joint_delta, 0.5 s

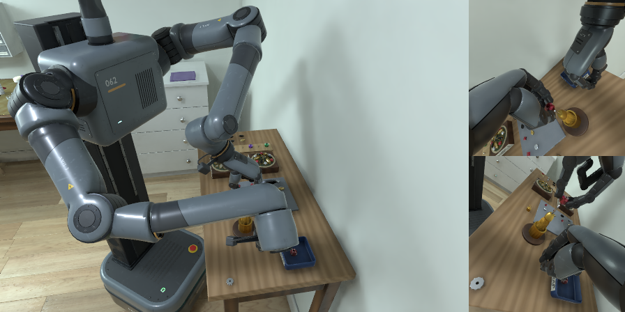R joints 45 28 -33 74 83 -92 -77, 577 -99 829, 0 0 -100, -40 92 0, 0, tips 17 43 122, 24 53 124, 6 49 124, -14 43 56. L joints 104 31 -102 99 -110 79 -59, 492 -20 913, 0 0 -100, -89 -46 0, 11, tips 16 -32 123, 25 -61 125, 6 -57 124, -14 -43 56. Torso joints 644. Base. Camera 709 -512 1441, -37 72 -59, 89 45 0

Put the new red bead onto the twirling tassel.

Rt502513495i499493497m500495497r500500500 L495496497497495497504489t502490497i499507497m500503498r500500500 B500500500
